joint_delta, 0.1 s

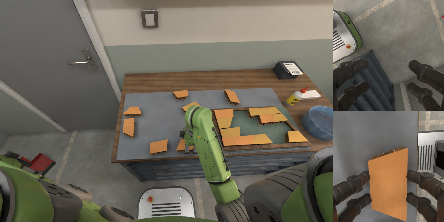R joints -15 -48 73 87 120 147 -42, 346 -123 44, 0 0 -100, -100 4 0, 48, tips 18 -32 147, 18 32 146, -18 33 146, -18 -33 146. L joints 66 -32 90 60 74 -163 -111, 228 526 118, 0 0 -100, 48 87 0, 56, tips 18 36 146, 18 -36 146, -18 -36 147, -18 37 147. Torso joints 755. Base. Head -3 56. Camera 102 -2 710, 56 -3 -83, -5 -100 0

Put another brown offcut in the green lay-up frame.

R500500500500500500500485t500509498i500486497m500486497r500514497 L500500500500500500500501t500499500i500499500m500500500r500500500 B500500500
